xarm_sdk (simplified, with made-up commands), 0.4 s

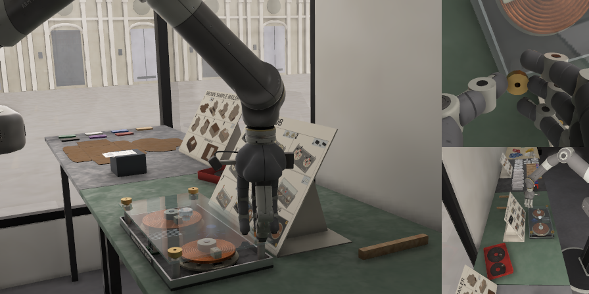R 541 -393 937, 0 3 -100, 45 89 3, 21, tips 0 -21 176, 30 14 177, 0 23 179, -30 13 176. Base. Camera -5 -1200 1292, 49 85 -19, 86 -50 -4
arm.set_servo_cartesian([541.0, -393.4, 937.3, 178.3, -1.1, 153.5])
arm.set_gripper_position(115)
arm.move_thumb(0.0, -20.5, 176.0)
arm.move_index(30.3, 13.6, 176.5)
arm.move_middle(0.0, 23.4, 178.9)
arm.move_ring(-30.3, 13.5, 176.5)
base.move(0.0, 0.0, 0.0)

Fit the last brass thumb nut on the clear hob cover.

arm.set_servo_cartesian([540.6, -390.5, 936.2, 178.3, -1.0, 101.7])
arm.set_gripper_position(32)
arm.move_thumb(0.0, -13.7, 173.8)
arm.move_index(30.3, 14.0, 176.7)
arm.move_middle(0.0, 10.4, 174.9)
arm.move_ring(-30.3, 14.1, 176.7)
